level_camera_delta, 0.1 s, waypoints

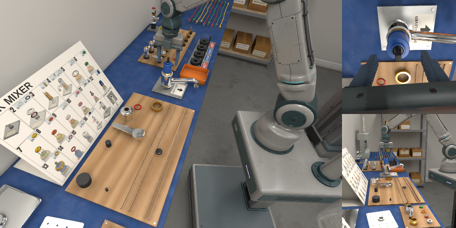R 27 482 742, 0 100 0, 97 0 -25, 68. Camera 641, 6 75 66, 100 -9 0

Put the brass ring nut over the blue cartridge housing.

R490512458500468500501
